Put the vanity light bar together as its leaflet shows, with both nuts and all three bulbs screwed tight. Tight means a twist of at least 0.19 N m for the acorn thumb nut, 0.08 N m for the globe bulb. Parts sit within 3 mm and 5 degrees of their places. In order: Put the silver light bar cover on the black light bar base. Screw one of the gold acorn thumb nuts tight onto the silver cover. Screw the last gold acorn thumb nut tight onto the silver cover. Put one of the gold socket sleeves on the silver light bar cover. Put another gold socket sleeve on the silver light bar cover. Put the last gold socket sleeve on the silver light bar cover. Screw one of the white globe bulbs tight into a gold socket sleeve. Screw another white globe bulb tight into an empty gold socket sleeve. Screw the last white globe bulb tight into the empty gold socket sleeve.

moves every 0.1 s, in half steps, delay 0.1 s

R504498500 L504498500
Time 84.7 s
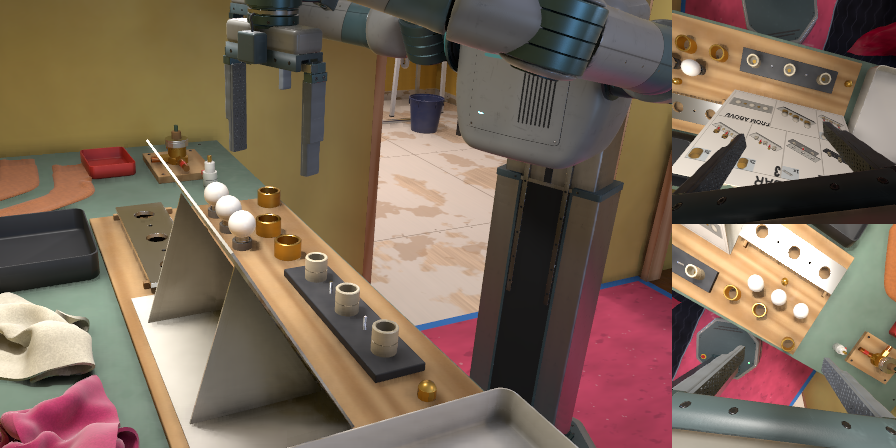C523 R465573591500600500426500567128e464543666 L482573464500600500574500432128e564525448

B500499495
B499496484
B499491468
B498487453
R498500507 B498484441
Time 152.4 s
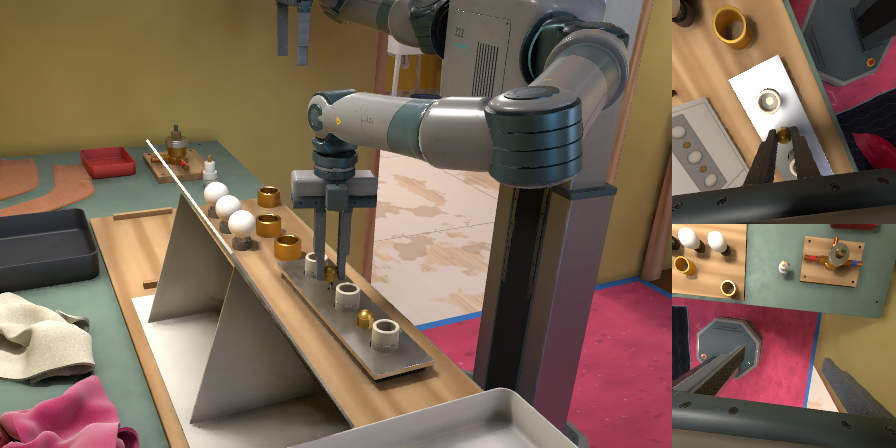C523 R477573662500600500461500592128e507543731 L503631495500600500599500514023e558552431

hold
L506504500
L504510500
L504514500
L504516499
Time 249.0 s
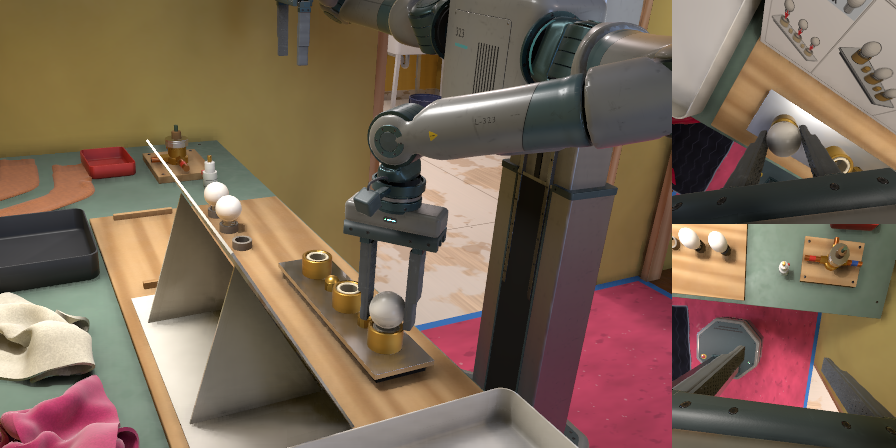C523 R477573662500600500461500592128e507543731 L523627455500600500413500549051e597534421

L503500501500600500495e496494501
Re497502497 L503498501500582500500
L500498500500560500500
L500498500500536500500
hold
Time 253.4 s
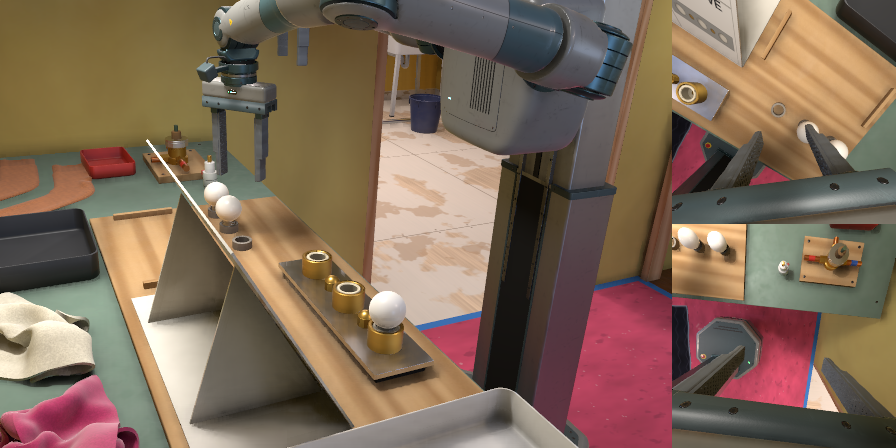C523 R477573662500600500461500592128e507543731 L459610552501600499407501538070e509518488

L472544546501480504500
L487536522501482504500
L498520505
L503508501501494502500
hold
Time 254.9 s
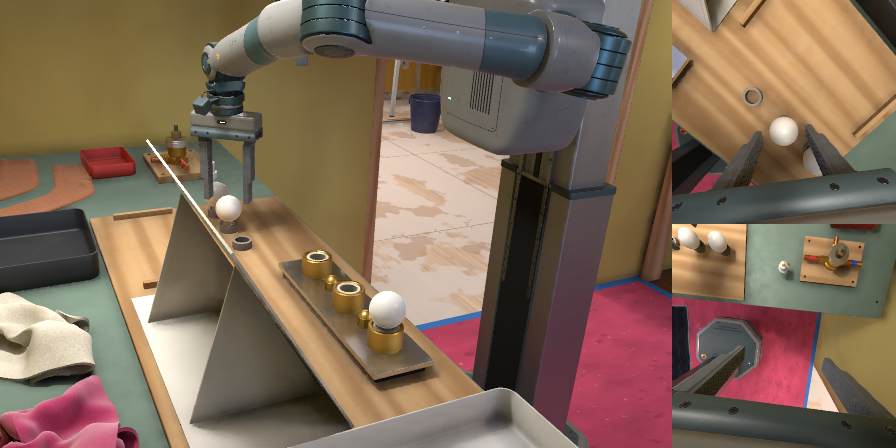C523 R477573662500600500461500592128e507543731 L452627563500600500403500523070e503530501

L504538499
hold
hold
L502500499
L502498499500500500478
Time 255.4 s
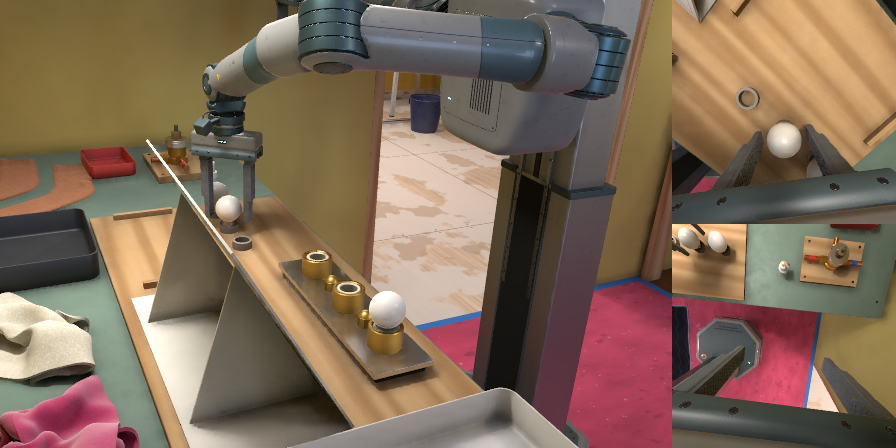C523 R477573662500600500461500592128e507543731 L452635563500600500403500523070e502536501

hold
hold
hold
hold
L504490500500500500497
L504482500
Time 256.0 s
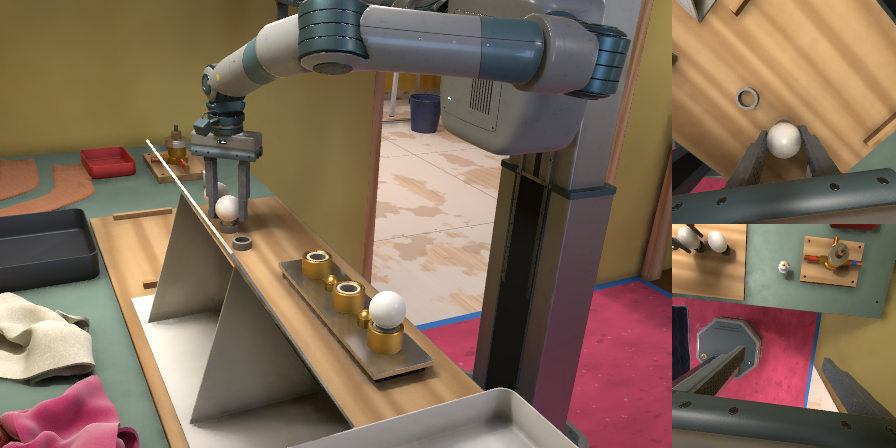C523 R477573662500600500461500592128e507543731 L452635563500600500403500523051e502536501

L504466499
L503452497
L503440497e506462498
L504434499
L502442499
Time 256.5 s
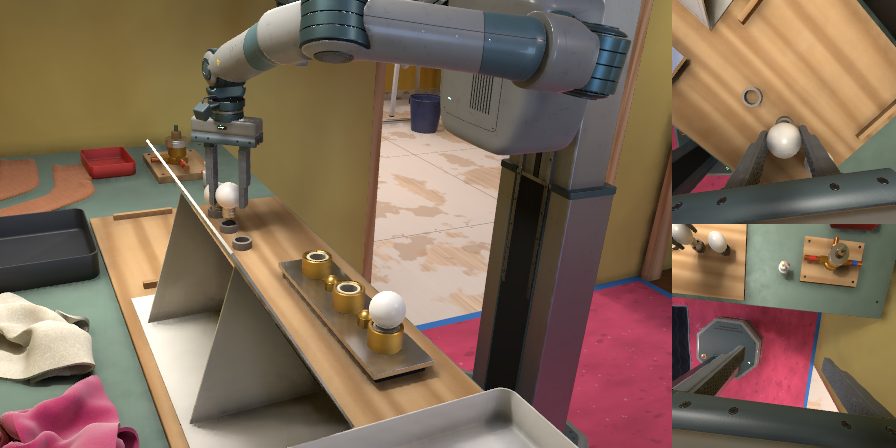C523 R477573662500600500461500592128e507543731 L452627563500600500403500523050e502532501

L504458499
L503476497
hold
hold
hold
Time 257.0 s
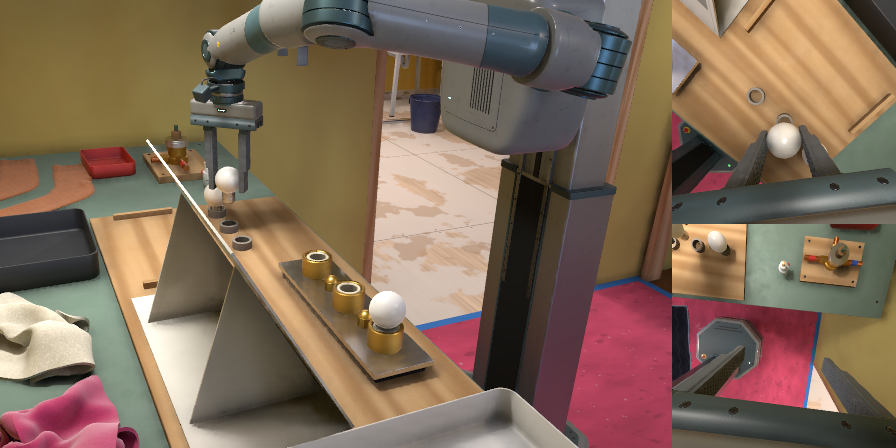C523 R477573662500600500461500592128e507543731 L452620563500600500403500523050e503526500

L508496493500480500500
L515496482500456500500
L530496461500424500500e514474469
L545496443501400502500e523460453
L560492420500384500500e535448434
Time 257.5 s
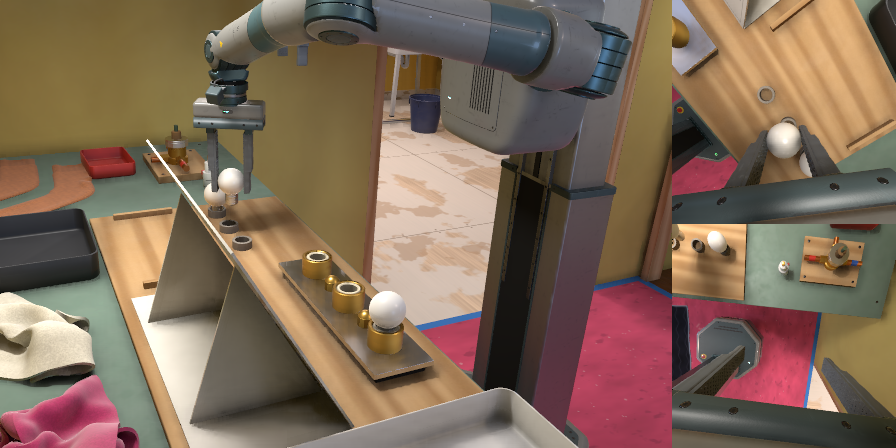C523 R477573662500600500461500592128e507543731 L455620559500600500400500494050e504524497

L572490407500378500500e544446424
L575490397500376500500e551446419
L576490393500376500500e556448420
L576492389499376498500e560450420
L577492386501378497500e566452420
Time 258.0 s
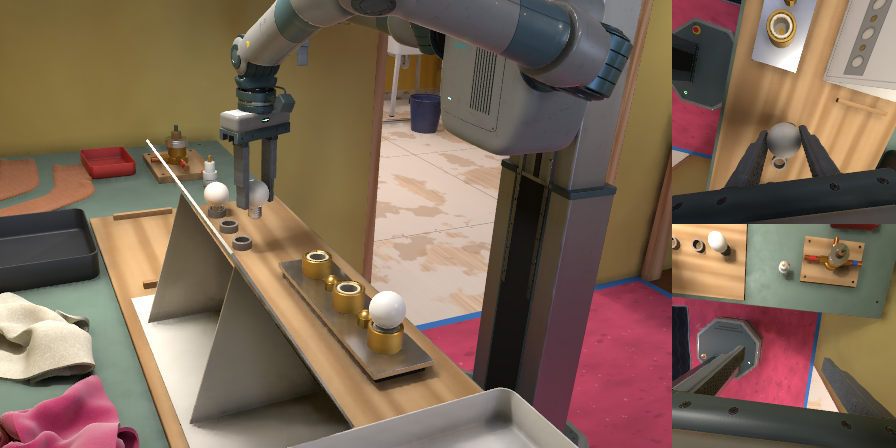C523 R477573662500600500461500592128e507543731 L469619539499600500442499418050e514512481

L579492385501378497500e572468412
L582492387502378499500e578490401
L582494388499376498500e585512390
L583496390499376498500e593534382
L583494390499376498500e597530394
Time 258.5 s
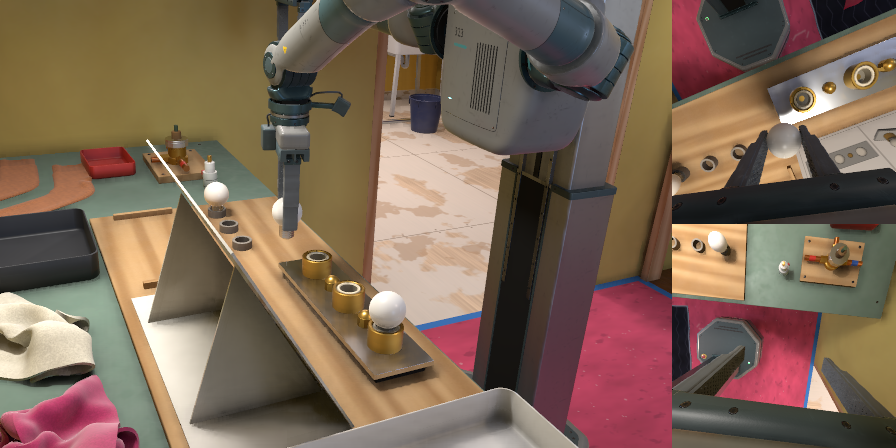C523 R477573662500600500461500592128e507543731 L486617515500600500529500404050e531506461

L583494390499376498500e608538394
L584492392500378500500e615530406
L584496394500378500500e622546408
L575498402499378498500e611540425
L560504416499380498500e592532444
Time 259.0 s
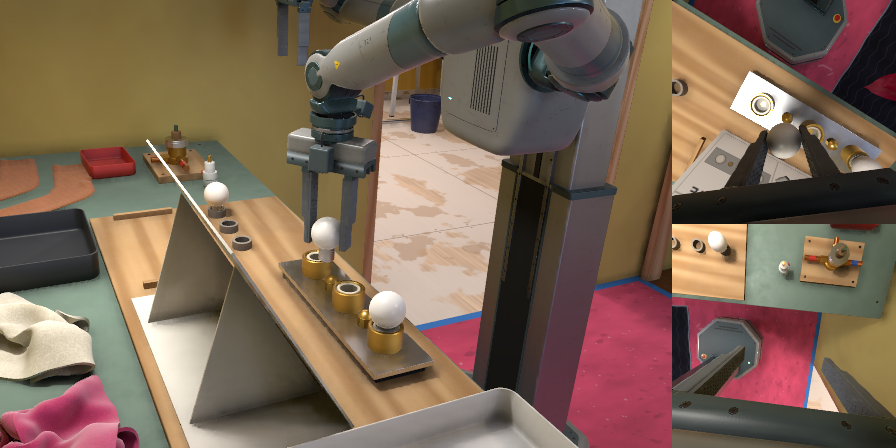C523 R477573662500600500461500592128e507543732 L503616492499600500594501465050e555513438

L544510439499396498500
L528514462497420499500e538524477
L515510482498452501500
hold
hold
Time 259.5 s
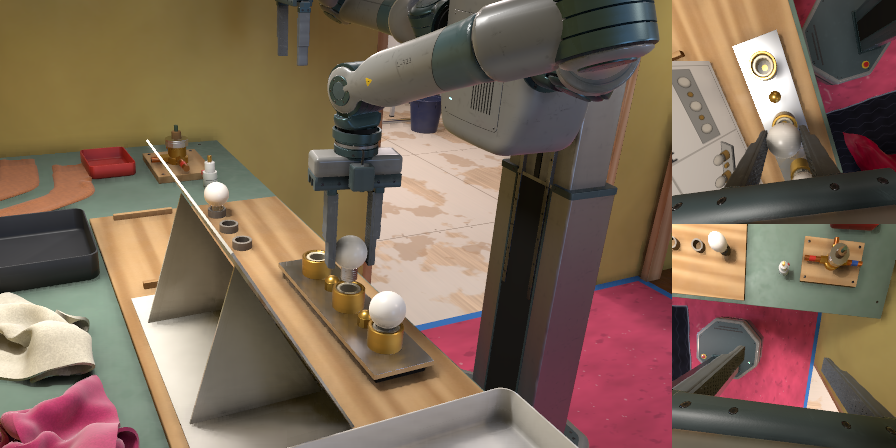C523 R477573662500600500461500592128e507543731 L510619482500600500596500527050e569519429

hold
L503498501500500500500
hold
L503500501
L503504501
L503510503
L503516503
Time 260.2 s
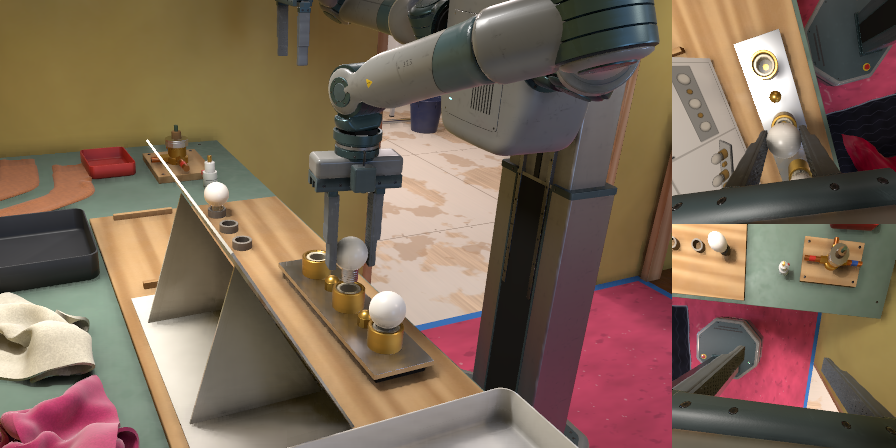C523 R477573662500600500461500592128e507543731 L510619482500600500596500528050e570520429

L503520501
L503524501
L502524499
L502522499
L503516501
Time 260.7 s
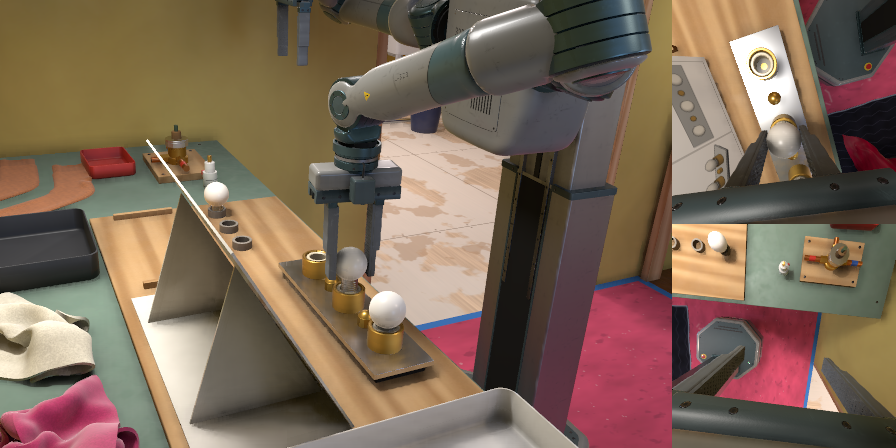C523 R477573662500600500461500592128e507543731 L511624482500600500596500528050e568522429

L503508501
hold
hold
L503508503500546500500
L503508503500592500500e492502503
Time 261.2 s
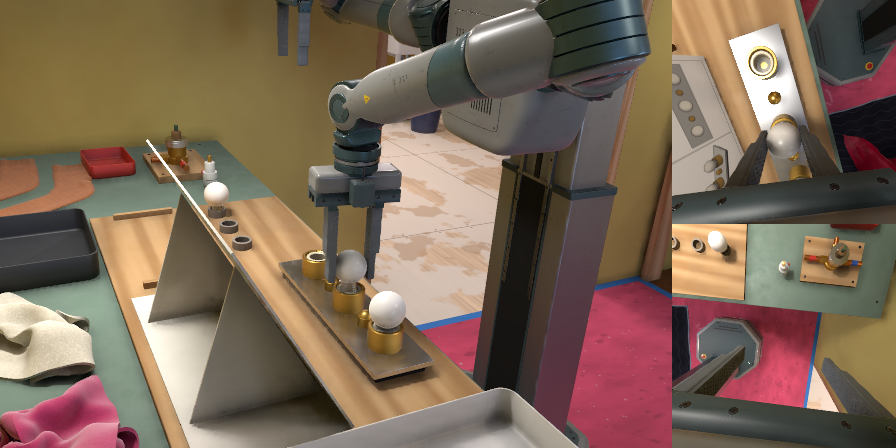C523 R477573662500600500461500592128e507543731 L510625482500600499596500527050e568523429

L503508503502628499500e494502502
L503506503502638499500e494502502
L503506503502642499500
L503506503500642500500e494504502
L503506503500644500500
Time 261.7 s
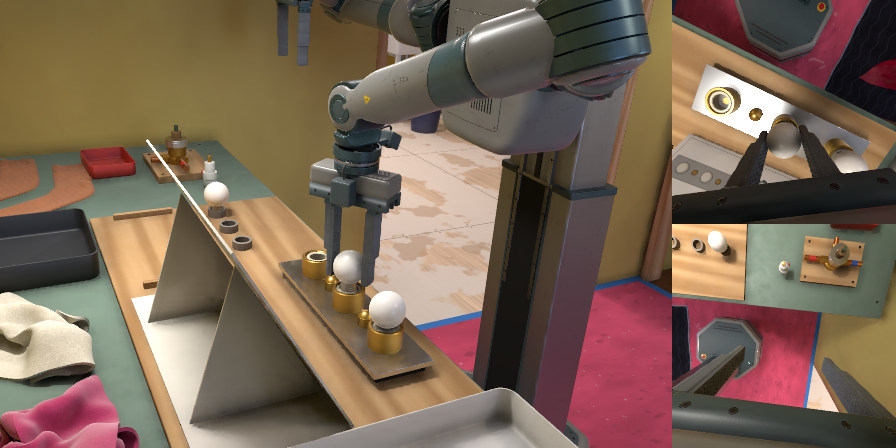C523 R477573662500600500461500592128e507543731 L511625482500600500580500440050e568523429

L501506504500642500500
L501506504500642500500e492502503
L501506504500642500500
L501506504500644500500
L501506504500644500500e494502502
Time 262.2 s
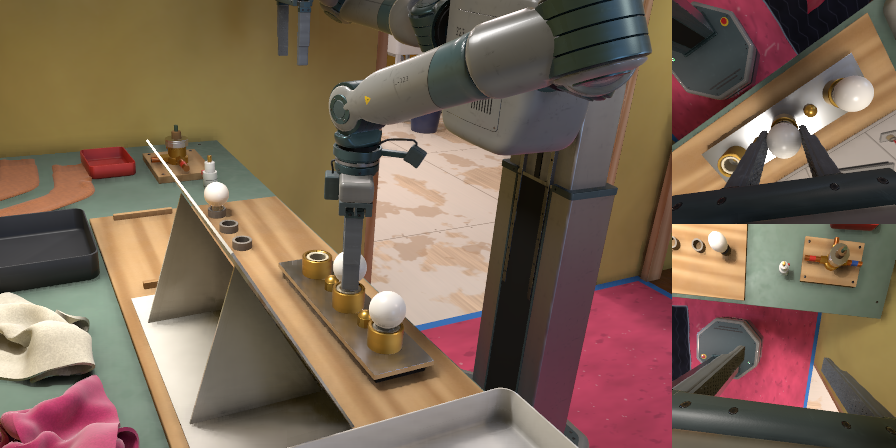C523 R477573662500600500461500592128e507543731 L511625482500600500488500401051e568523429

L502506506500642500500
L502504506500642500500e499526496
L502504506500642500500
L502504506500642500500
L502504506500644500500
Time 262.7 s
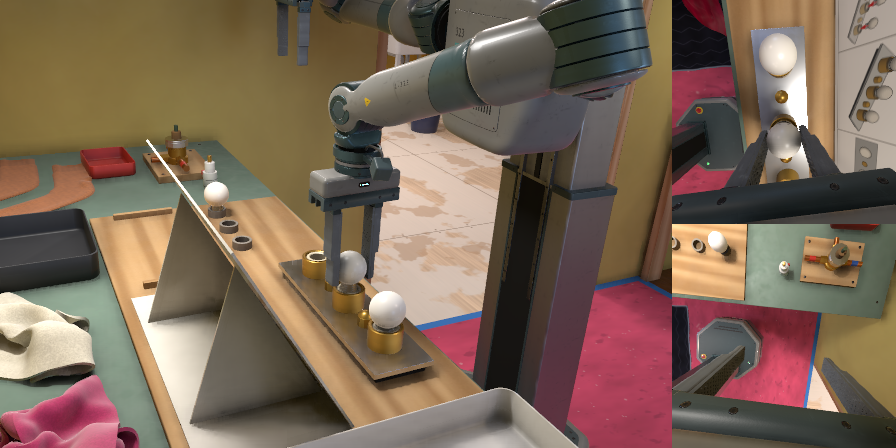C523 R477573662500600500461500592128e507543731 L511625482500600500408499460050e568525428

L502504506502644499500e494504502
L502504506502642499500
L501504504502642499500
L501502504500642500500e494502502
L501502504500642500500
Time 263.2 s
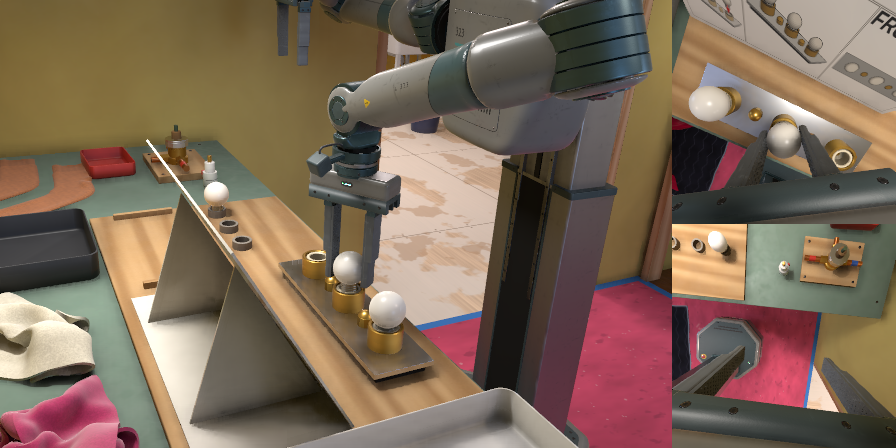C523 R477573662500600500461500592128e507543731 L510625482500600500420500559050e568526428

L501502504500642500500e491494505
L501502504500642500500
L501502504500644500500
L503502503500636500500
L503502503500596500500e494500502
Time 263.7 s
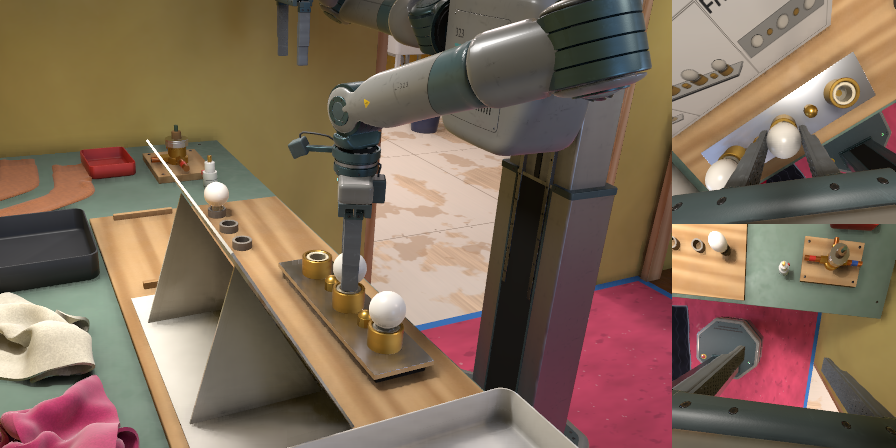C523 R477573662500600500461500592128e507543731 L510625482500600500511500599050e568526428

L503502503500552500500
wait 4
L503502503500500500511
hold
hold
hold
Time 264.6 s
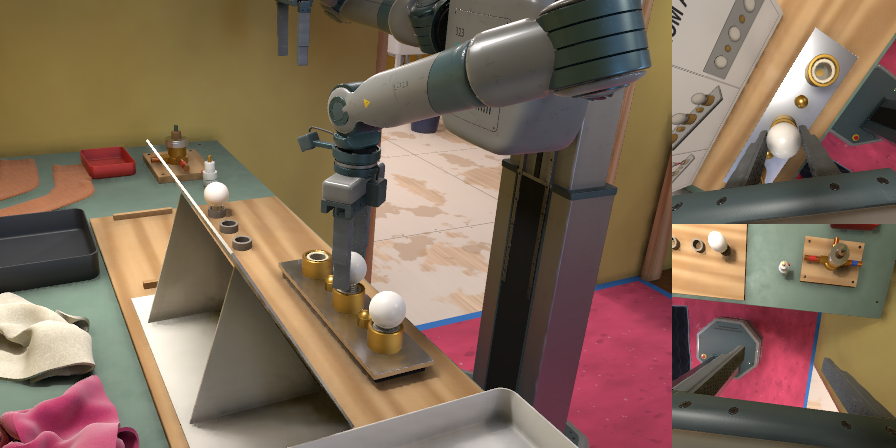C523 R477573662500600500461500592128e507543731 L510625482500600500542500591050e568526428

hold
L503500501
L502498499500476500500
L502496499500434500500
L502498499500396500500e496500501
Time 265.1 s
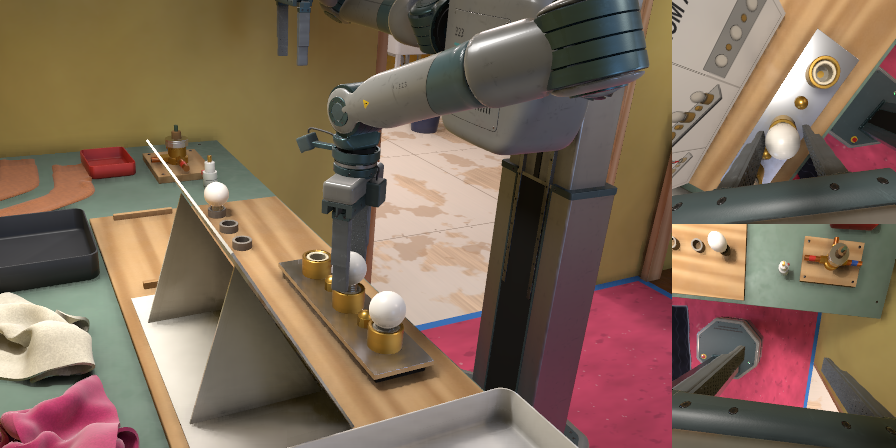C523 R477573662500600500461500592128e507543732 L510626482500600500536500593061e568526428

L502498499500376500500
L502498499500368500500
L502498499500366500500e498500501
L502498499500366500500
L502500499500368500500
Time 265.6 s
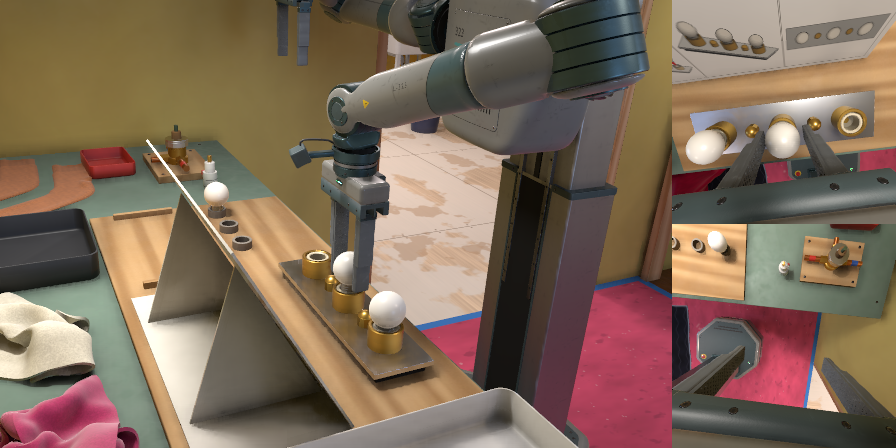C523 R477573662500600500461500592128e507543732 L510626482500600500447500585061e568526428

L503500501500368500500e496502501
L503500501500366500500
L503498501498366501500
L504498499498366501500e498500501
L504498499500368500500
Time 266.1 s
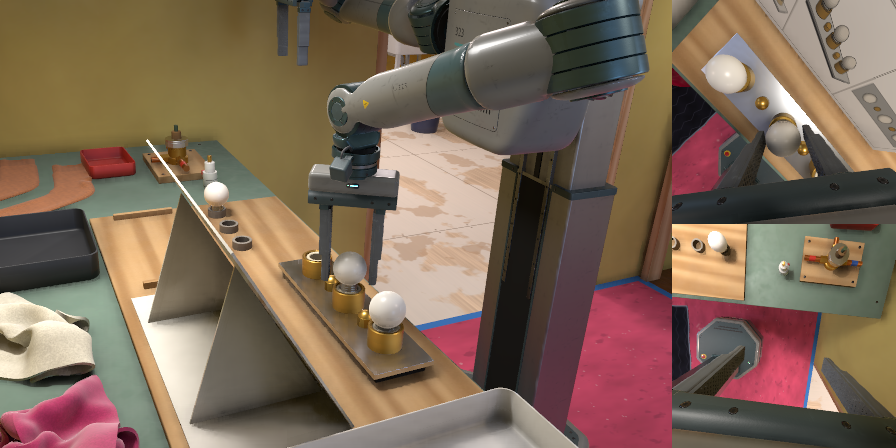C523 R477573662500600500461500592128e507543731 L510626482500600500400500503061e568527428

L502498499500368500500e498498501
L500500500500366500500
L500500500500366500500e494500502
L502500499500366500500
L502500499500368500500
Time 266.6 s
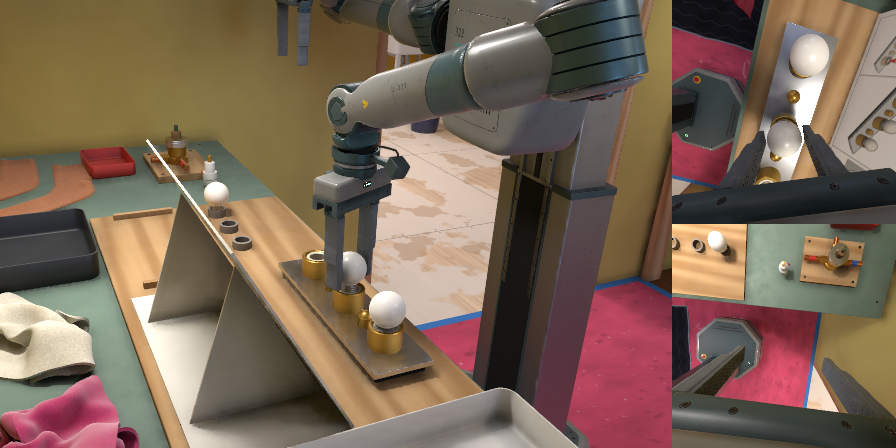C523 R477573662500600500461500592128e507543731 L510626482500600500443500418061e568527428

L504500499500368500500e498502501
L502498499500366500500
L504498500500366500500
L503498501500366500500e498500501
L504500500500368500500
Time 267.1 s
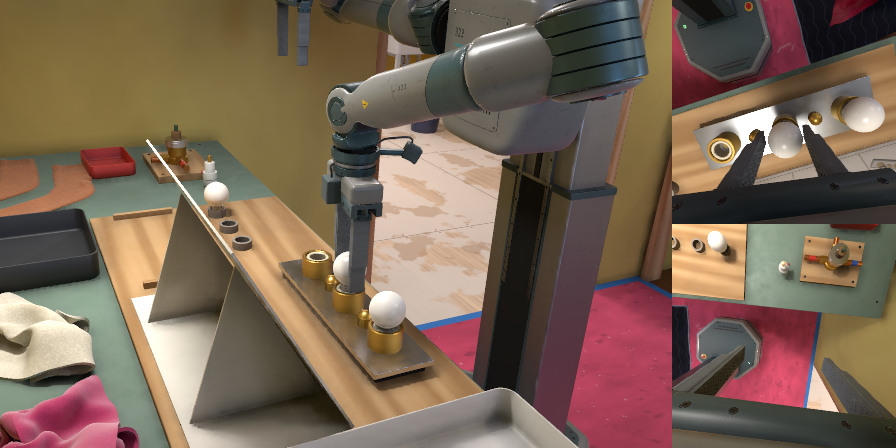C523 R477573662500600500461500592128e507543731 L510626482500600500537500407061e568527428

L504498499500368500500
L502498499501366502500e502498499
L502498499501366502500
L502498499500390500500
L502498499500432500500
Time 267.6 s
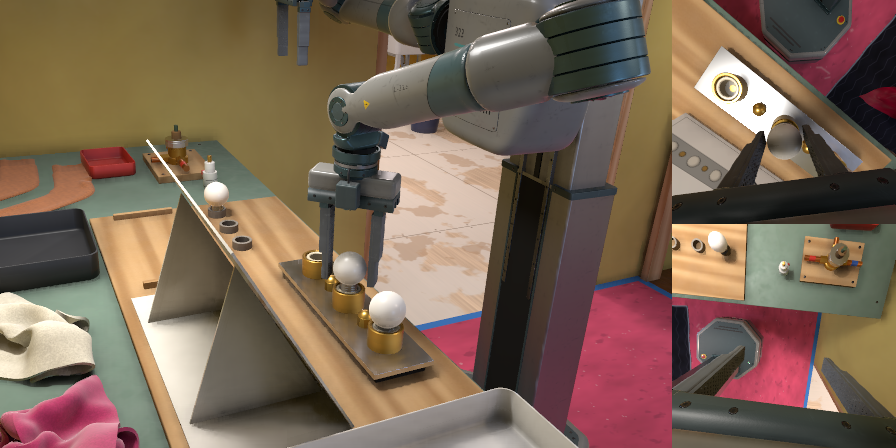C523 R477573662500600500461500592128e507543731 L510626482500600500598500479061e568527428

hold
hold
L502498499500500500487
hold
hold
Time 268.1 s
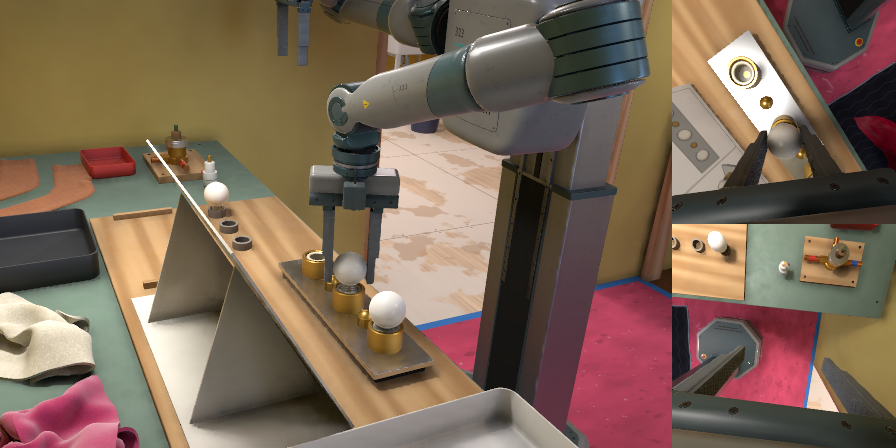C523 R477573662500600500461500592128e507543731 L510626482500600500600500499051e568528428

L502498499
L502500499500524500500
L503500501500566500497
L503500501500604500500e496498501
L503498501500626500500
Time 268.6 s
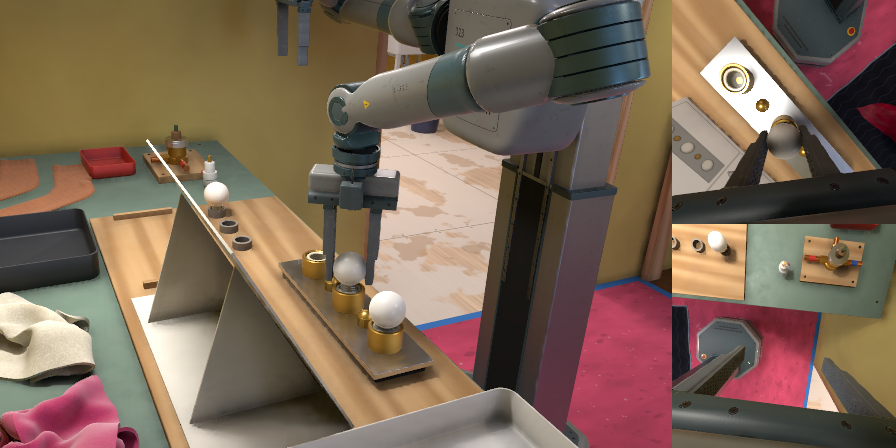C523 R477573662500600500461500592128e507543731 L511626482500600500598500478050e568528428

L501498502500632500500e496494501
L501498502500634500500
L501498502500634500500e496496501
L501498502500634500500
L501498502500634500500e496496501
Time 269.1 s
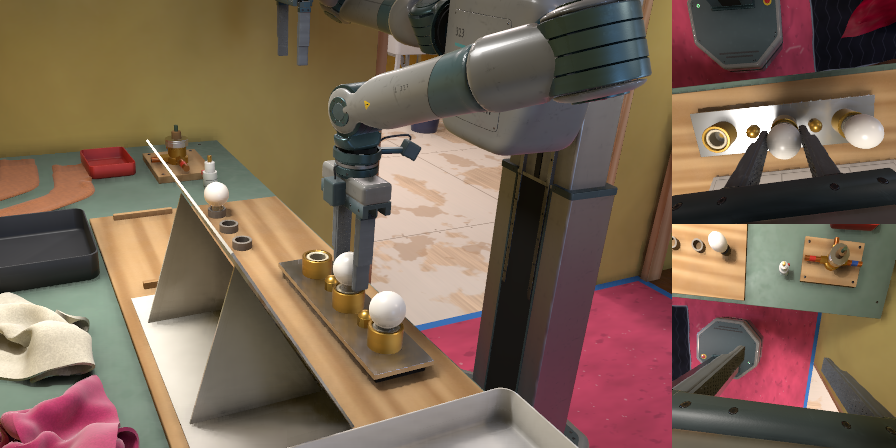C523 R477573662500600500461500592128e507543731 L511626482500600500537500407050e568527428

L499498503500634500500
L499498503500636500500
L497496503500636500500e494496502
L498496505500636500500
L498496505500634500500
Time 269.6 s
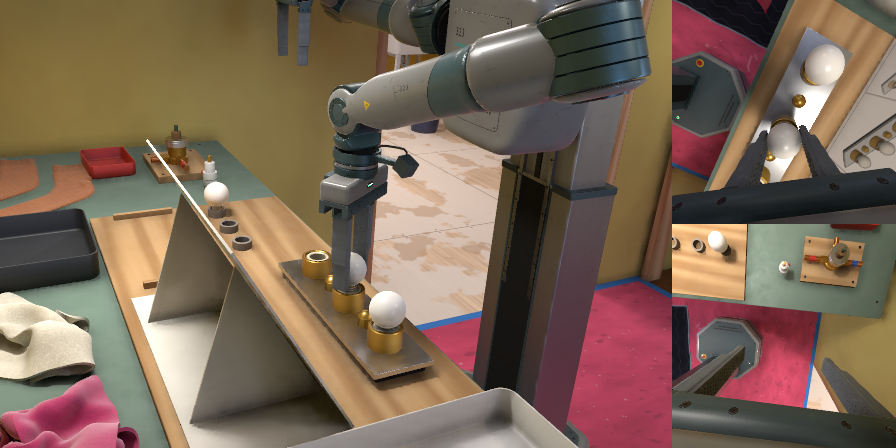C523 R477573662500600500461500592128e507543731 L511626481500600499442500418050e568527428

L498496505502634499500e496496501
L500496506503634501500
L500496506502634499500
L500496506502634499500e498494501
L502496506502636499500
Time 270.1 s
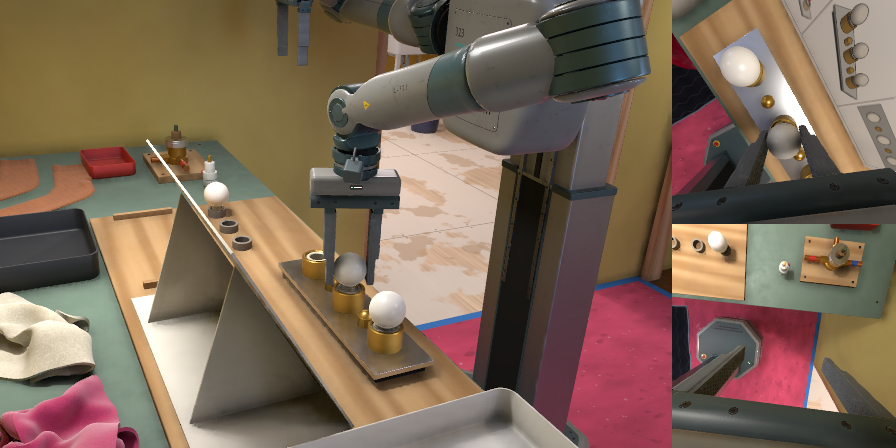C523 R477573662500600500461500592128e507543732 L510626481500600499400500503050e568527428

L502496506502636499500
L502496506500634500500e496498501
L504496505500634500500
L504496505500634500500e496496501
L504496505500636500500
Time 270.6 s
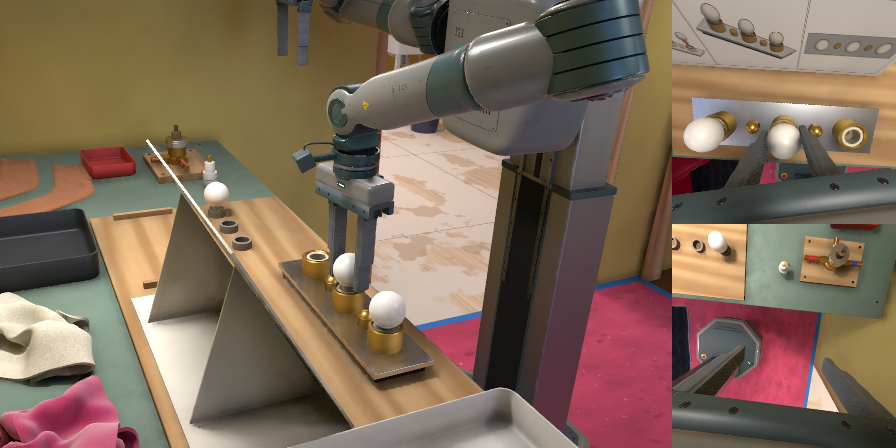C523 R477573662500600500461500592128e507543732 L510626481500600500448500586050e568527428

L504496505500634500500e493494505
L504494505500634500500
L504494505499610498500
L503494503499570498500
hold
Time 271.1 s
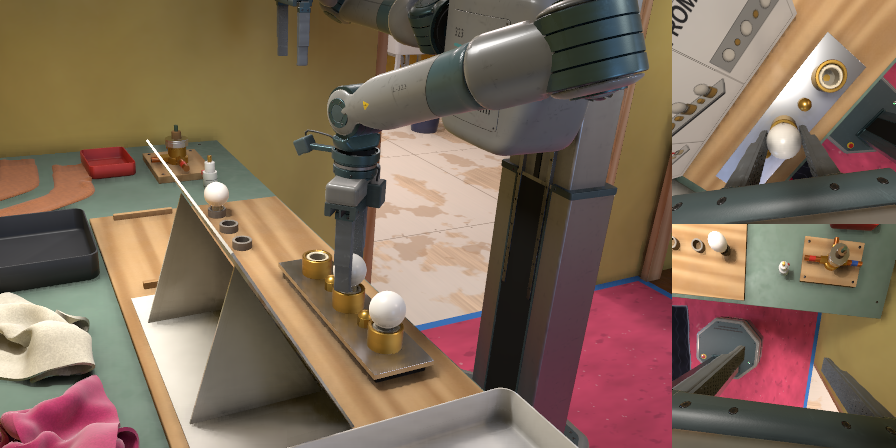C523 R477573662500600500461500592128e507543732 L510626482500600500537500593050e568526428

hold
hold
hold
L503494503500500500511
hold
hold
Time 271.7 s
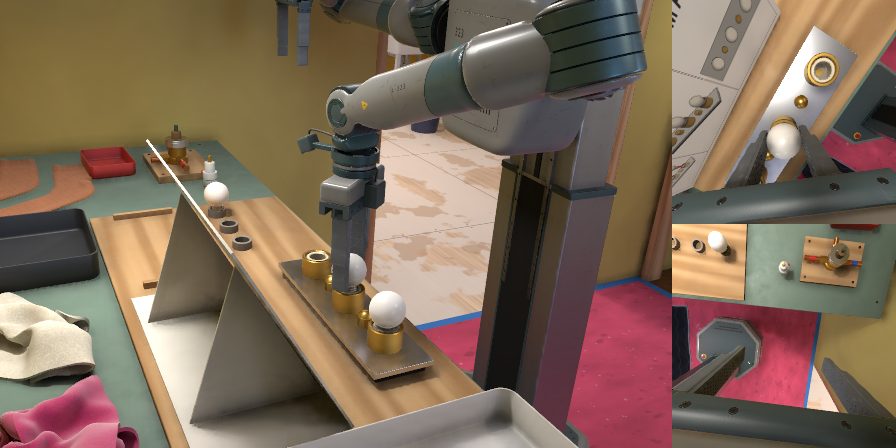C523 R477573662500600500461500592128e507543732 L510626482500600499544500590053e568526428

hold
L502500499500496500500
L503500497500482500500
L503498497501462502500
L503498497501426502500e504498499
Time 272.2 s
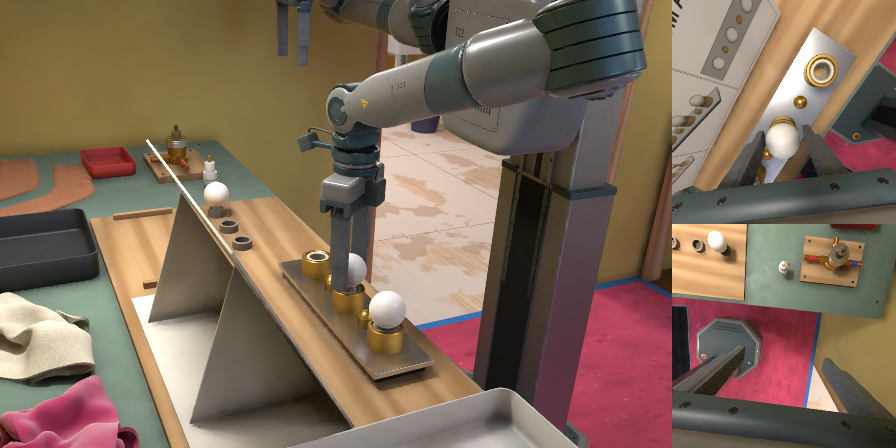C523 R477573662500600500461500592128e507543731 L510626482500600499541500591061e567526429

L502498499501394502500
L502498499500370500500
L502500499500362500500e496500501
L502500499500360500500
L502498499500360500500
